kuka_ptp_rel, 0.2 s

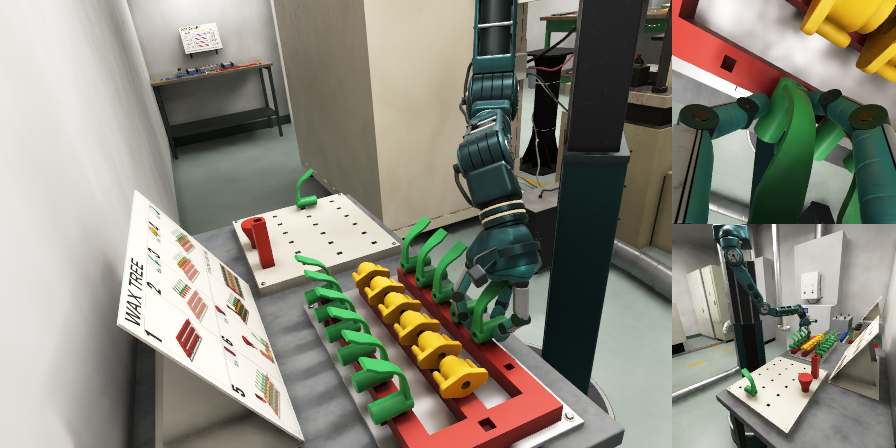R joints -96 20 73 21 -59 132, 12 482 916, 12 9 -99, 72 -70 2, 34, tips 0 -23 154, 22 13 154, -24 14 154. Torso joints 843. Base. Camera -58 1035 1369, 43 -78 -44, -90 -43 -13

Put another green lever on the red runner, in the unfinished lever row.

PTP_REL {A1 0.01, A2 0.02, A3 -0.61, A4 0.14, A5 0.54, A6 -0.26}
GRIP(19.6)
